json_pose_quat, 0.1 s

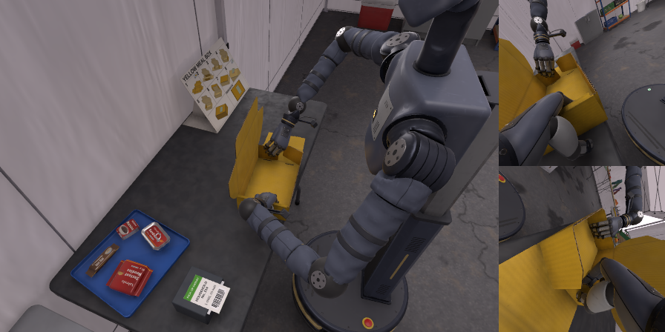R 437 -209 802, 48 4 -88, -9 100 0, 0, tips 12 41 122, 17 53 125, 4 53 125, -13 53 122, -29 52 109. L 378 76 778, -16 -9 -98, 4 99 -10, 25, tips 12 -14 124, 22 -54 121, 5 -54 119, -12 -53 117, -28 -65 109. Base. Camera 271 734 1759, 19 -65 -73, -97 -25 -3
{"right": {"position": [0.437, -0.209, 0.802], "rotation": [0.250, -0.043, 0.967, 0.011], "gripper": 0.000, "thumb": [0.012, 0.041, 0.122], "index": [0.017, 0.053, 0.125], "middle": [0.004, 0.053, 0.125], "ring": [-0.013, 0.053, 0.122], "little": [-0.029, 0.052, 0.109]}, "left": {"position": [0.378, 0.076, 0.778], "rotation": [0.080, -0.024, -0.995, 0.048], "gripper": 0.025, "thumb": [0.012, -0.014, 0.124], "index": [0.022, -0.054, 0.121], "middle": [0.005, -0.054, 0.119], "ring": [-0.012, -0.053, 0.117], "little": [-0.028, -0.065, 0.109]}, "base": [0.000, 0.000, 0.000]}

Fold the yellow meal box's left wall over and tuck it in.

{"right": {"position": [0.437, -0.210, 0.788], "rotation": [0.238, -0.042, 0.970, 0.007], "thumb": [0.019, 0.067, 0.109], "index": [0.020, 0.037, 0.117], "middle": [0.005, 0.045, 0.121], "ring": [-0.012, 0.048, 0.119], "little": [-0.027, 0.050, 0.108]}, "left": {"position": [0.377, 0.088, 0.761], "rotation": [0.113, -0.018, -0.993, 0.038], "gripper": 0.015, "thumb": [0.013, -0.015, 0.124], "index": [0.021, -0.047, 0.118], "middle": [0.005, -0.043, 0.112], "ring": [-0.011, -0.043, 0.111], "little": [-0.027, -0.065, 0.109]}}
